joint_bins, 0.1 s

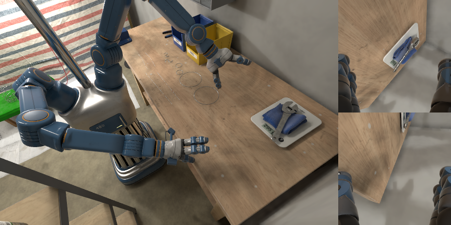R joints -6 82 40 65 132 3 161, 633 290 87, 48 82 -32, 16 28 95, 115, tips 0 -71 116, 15 71 117, -15 70 117. L joints 32 14 -15 106 38 1 150, 437 598 155, 57 43 -69, 28 69 67, 115, tips 0 72 115, 15 -70 118, -15 -70 117. Torso joints 167. Camera 825 170 642, -58 18 -80, 47 87 -14

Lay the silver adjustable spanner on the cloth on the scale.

done
